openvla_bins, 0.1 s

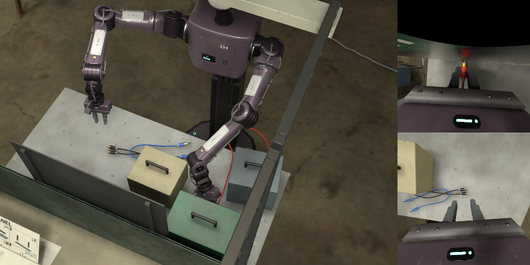R -444 -54 2119, -2 68 74, -98 -14 11, 31. L 70 355 2117, 32 87 37, -78 1 63, 17. Base. Camera 2046, 0 -53 -85

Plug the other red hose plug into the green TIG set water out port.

128 128 128 128 128 128 73 128 129 128 128 128 128 1 128 128 128
